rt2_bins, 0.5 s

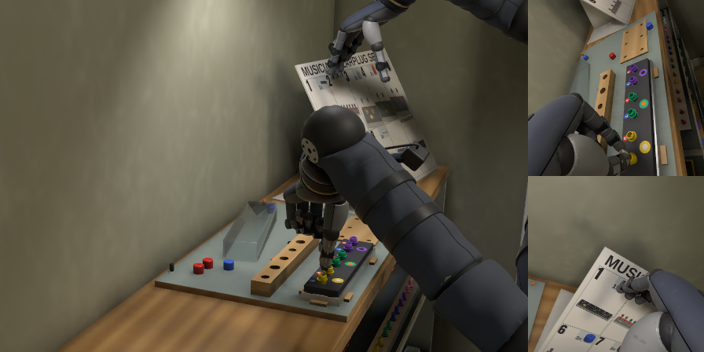R 550 46 259, 0 0 -100, 100 0 0, 96, tips 15 -12 123, 21 106 124, 4 106 125, -13 107 122, -28 104 102. L 320 420 68, 4 -4 -100, -72 69 -5, 0, tips 15 -38 124, 16 -55 126, 6 -43 67, -10 -41 59, -21 -40 54. Camera -274 1198 446, 65 -71 -27, -74 -68 3

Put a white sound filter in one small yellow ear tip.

0 128 128 128 128 128 128 0 128 128 128 128 128 128 128 128 128 128 128 128 128 128 128 128 129 124 128 128 128 255 128 128 128 128 128 128 128 128 128 128 128 128 128 128 128
